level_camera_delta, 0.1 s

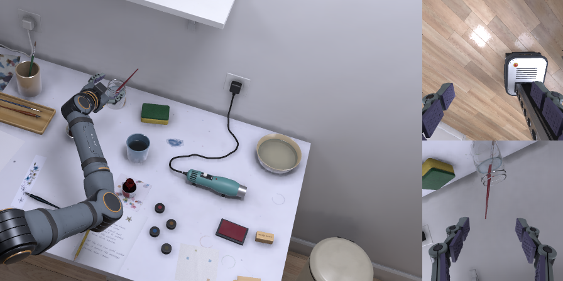R -111 1403 1304, 34 42 84, -80 -34 49, 70. L -904 1287 642, 0 100 0, 87 0 49, 106. Camera 2336, 12 78 62, 99 -15 0

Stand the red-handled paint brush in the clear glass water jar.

done
